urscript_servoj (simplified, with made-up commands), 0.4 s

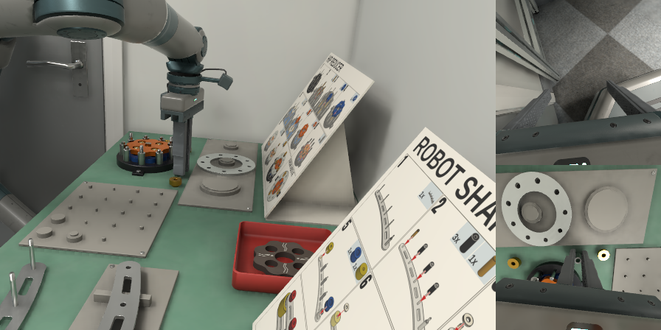R joints 101 10 -106 95 -80 75 -88, 569 37 870, 0 0 -100, -17 -99 0, 15. L joints -26 5 -11 83 0 -30 1, 287 191 298, 44 -10 -89, -20 -98 1, 128. Torso joints 625. Camera 728 -851 1218, -2 94 -35, 100 5 8
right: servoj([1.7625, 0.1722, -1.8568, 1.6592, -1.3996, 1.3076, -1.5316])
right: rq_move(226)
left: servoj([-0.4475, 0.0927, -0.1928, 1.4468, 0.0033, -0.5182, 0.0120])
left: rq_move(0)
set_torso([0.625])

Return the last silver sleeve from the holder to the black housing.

right: servoj([1.7864, 0.1746, -1.8371, 1.6569, -1.3737, 1.3317, -1.5388])
right: rq_move(255)
